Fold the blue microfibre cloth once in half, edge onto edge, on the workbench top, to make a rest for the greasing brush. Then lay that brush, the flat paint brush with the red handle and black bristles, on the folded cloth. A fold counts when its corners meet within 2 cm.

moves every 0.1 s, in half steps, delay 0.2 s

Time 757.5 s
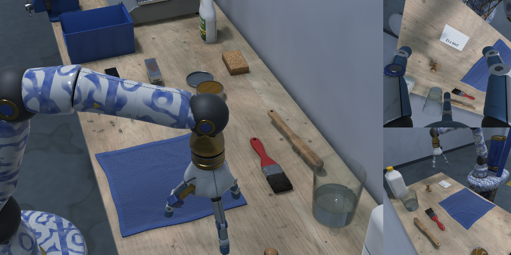C539 R501711443500600500468500595142t500418647i571541647m429541647e421640450

hold
R503508513500494500500t500506500i495497500m505497500
R510522537500486500500t500512500i490494500m510494500
R516532555500482500500i490494500m510494500
R517534559500480500500t500509499i491495499m509495499
R516534557500480500500t500506500i491495500m509495500
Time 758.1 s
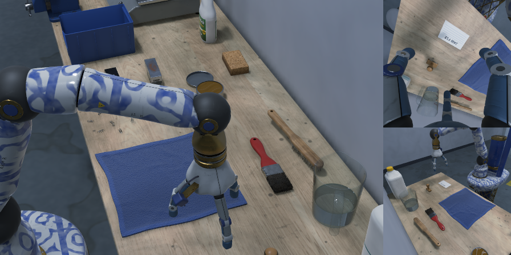C539 R503715450500600500460500592127t500429647i562536647m438536647e423641451

R517534559500480500500t500505500i490495500m510495500
R517536559500480500500t500506500i490494500m510494500
R517536559500478498500t500507500i490494500m510494500
R515534559500478498500t500508500i490494500m510494500
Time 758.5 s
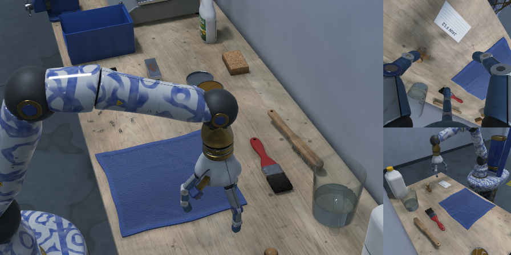C539 R507723463500600500447500584106t500436647i551530647m449530647e429644454

R515534559500480500500t500508500i490494500m510494500
R517534559500480500500t500508500i490494500m510494500
R518534557502480500500t500508500i490494500m510494500
R515534559502480500500t500509500i489494500m511494500
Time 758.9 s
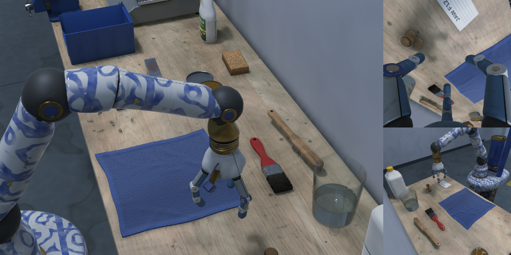C539 R511731476500600499433500575081t500445647i540523647m460523647e435647458

R517536559500480498500t500509500i489494500m511494500
R517536559500478498500t500512500i489494500m511494500
R517534559500478500500t500512500i489494500m511494500
R518534557500480500500t500512500i495497500m505497500
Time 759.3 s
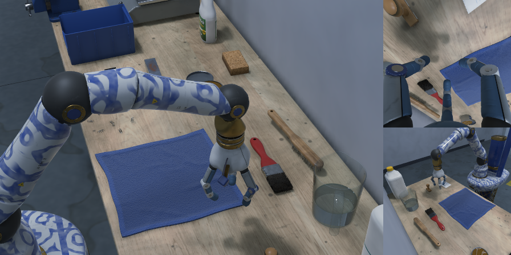C539 R514739489500600500422500563055t500457647i527516647m473516647e442653462

R517536559500480498500t500512500i495497500m505497500
R515534559500480498500t500512500
R514532555500480500500t500504498i492495497m508495497
R509524539500486500500t500514494i479488489m521488489
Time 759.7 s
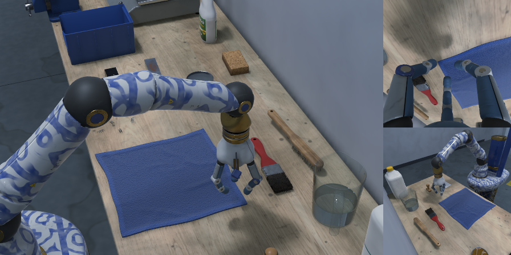C539 R518746502500600500413500550034t500472647i521512647m479512647e449660469

R505510515t500502500i499499500m501499500
Rt500510498i492496496m508496496
R500498498502500498500t500497503i512507505m488507505
hold
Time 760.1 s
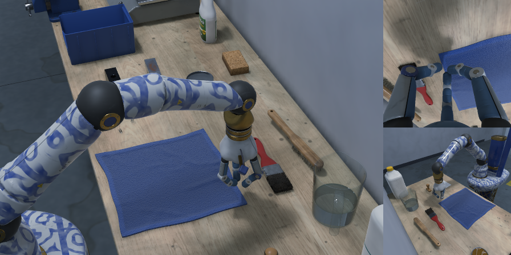C539 R520750507500600499410500545015t500480645i511506643m489506643e452664471

hold
R500514500
R502536498
R505550497500502500500
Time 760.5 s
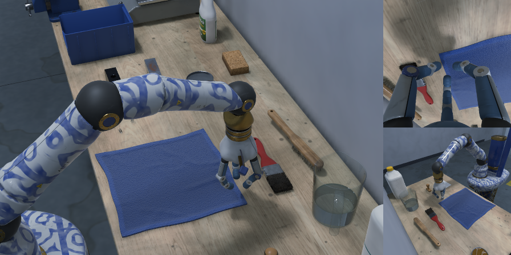C539 R520751507500600500410500544028t500478646i519511646m481511646e452664471

R505554497
R502546498
R500534498
R498520498
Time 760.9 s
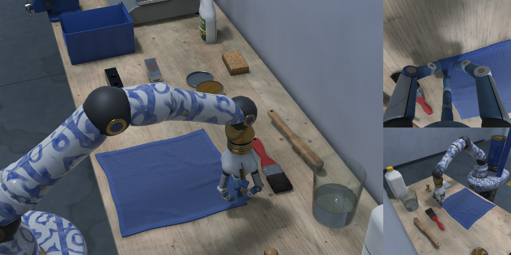C539 R521762507500600500411500545029t500478646i520512646m480512646e455668472

R500508500
hold
hold
Ri501500501
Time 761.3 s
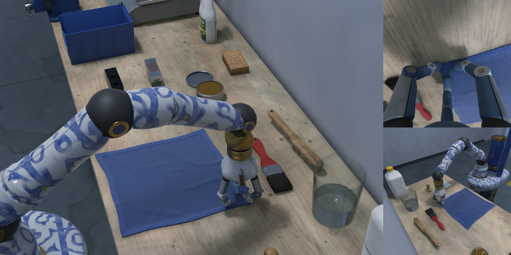C539 R521764507500600500411500545029t500478646i520512646m480512646e456669472

Rt500504500i497498500m503498500
hold
Rt500504500i496498500
Rt500504500i497498500m503498500
Rt500504500i497498500m503498500
Rt500504500i497498500
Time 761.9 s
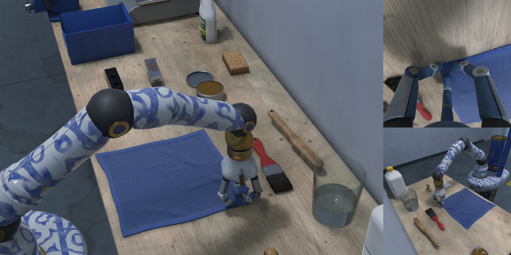C539 R521764507500600500411500545022t500482646i517510646m483510646e456669472

Rt500504500i497498500m503498500
Rt500504500i497498500m503498500
Rt500504500i497498500
Rt500504500i497498500m503498500
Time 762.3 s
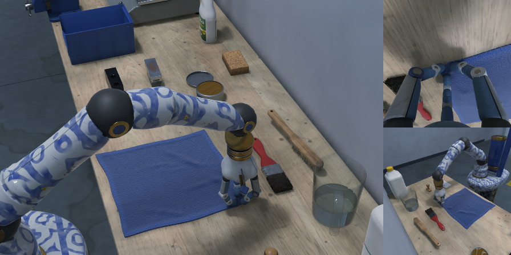C539 R521764507500600500411500545014t500487646i514508646m486508646e456669472

Rt500504500i497498500m503498500
Rt500504500i497498500m503498500
Rt500505500i497498500m504498500
Rt500505500i496498500m504497500
Rt500502500i496497500m505497500
Rt500501499i495497500m500499500
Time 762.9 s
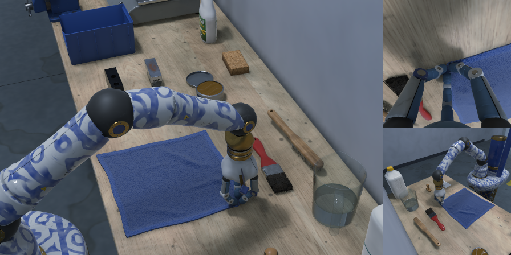C539 R521764507500600500411500545007t500492648i511507647m488507647e456669472

Rt500505498i497498498m503497498
Rt500519490i481489487m520488487
Rt500530480i468481471m533480472
Rt500536472i461477459m539476460
R492490498i462477460
R481470494t500534473m538476461
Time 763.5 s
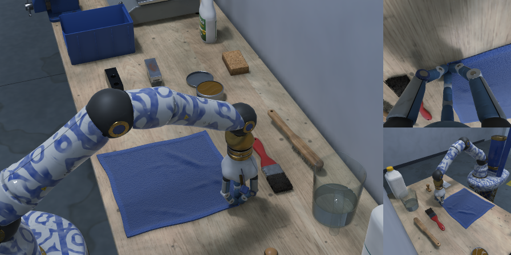C539 R521764507500600500411500545003t500494647i509507647m491507647e456669472

R468446488
R454430485
R443424481
R435424479
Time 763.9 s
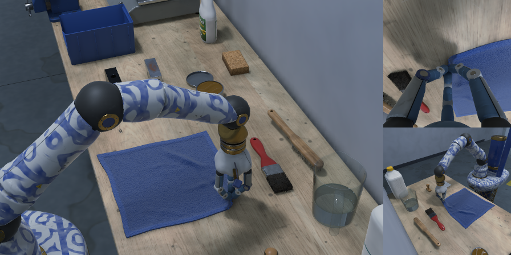C539 R514754505501600500411500545003t500494647i509507647m491507647e448659469

R427432477
R422440474
R416456472
R412474472
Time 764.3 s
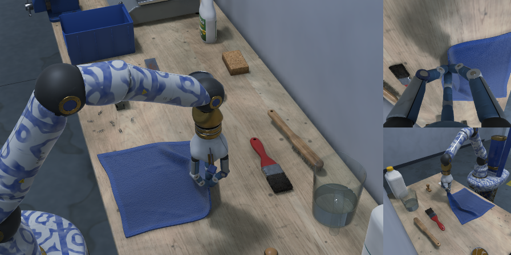C539 R498739500501600500411501545003t500494647i509507647m491507647e432646463

R433486478
R469494491
hold
hold
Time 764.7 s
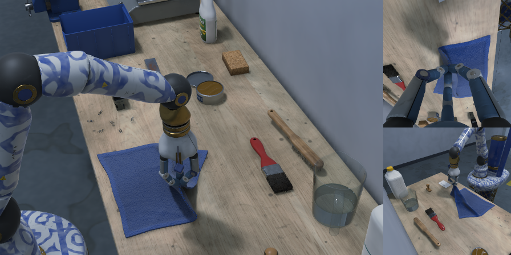C539 R485735495501600500411501545003t500494647i509507647m491507647e419640460

hold
hold
hold
hold
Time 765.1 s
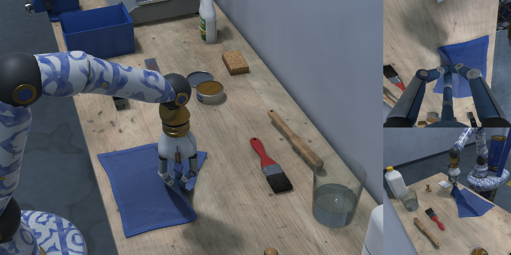C539 R485736495500600500411500545003t500494647i509507647m491507647e420640460

R468512488
R437526477
R430536476
R434548477
R439558478
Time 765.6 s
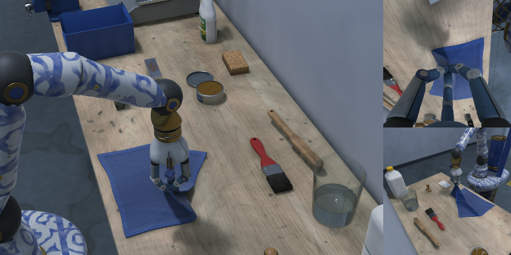C539 R476740492501600500411501545003t500494647i509507647m491507647e412638459

R443562479
R453558483
R464552488
R473542492
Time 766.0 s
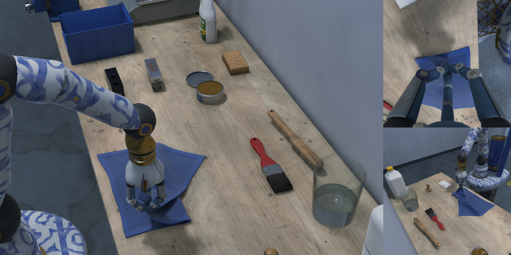C539 R463753488501600500411501545003t500494647i509507647m491507647e410637458

R481530494
R490516498
hold
R500500500
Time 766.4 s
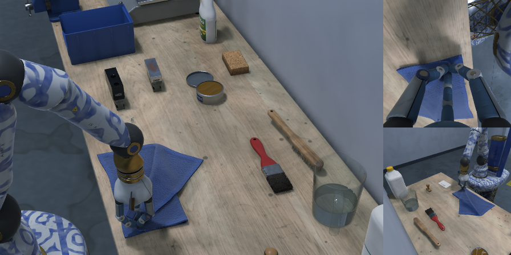C539 R458761486500600500411500545003t500494647i509507647m491507647e412637459

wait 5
R500498500t500532475i463477463m537477464
R500496500t500519485i475484478m525483478
R500496500t500497496i497496494m504496494
R500492500t500484500i510504500m490504500
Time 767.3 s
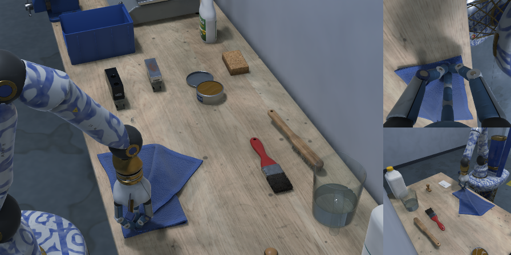C539 R458761486500600500411500545003t500494647i509507647m491507647e412637459

R502470500500492500500t500483500i512506500m489506500
R503448505500484500500t500484501i513508502m488507502
R514438522500478500500t500494500i506504501m494503501
R527440545502474502500t500500501i501501501m499501501
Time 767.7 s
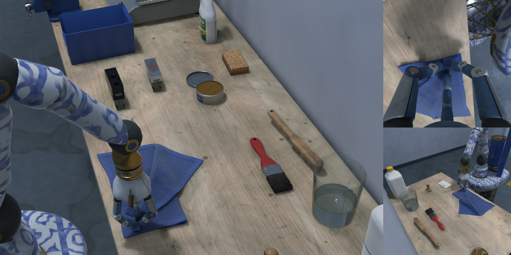C539 R458755486501600500408501540028t500477646i519510646m481511646e407636458

R540464567500472502500
R550490579500472500500t500502500m501499500
R554504586500472500500
R554506588500470500500
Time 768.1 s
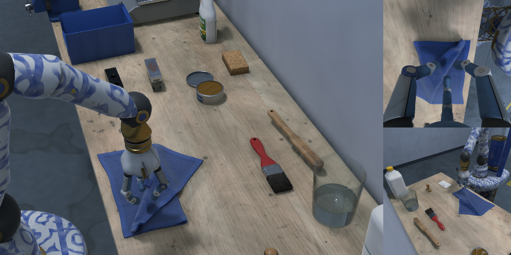C539 R466746500500600499402500520031t500477647i520511647m480512647e412638461

R552508588502470498500
R552508588502472498500
R552508586500472498500
R552508586500470498500e556546550
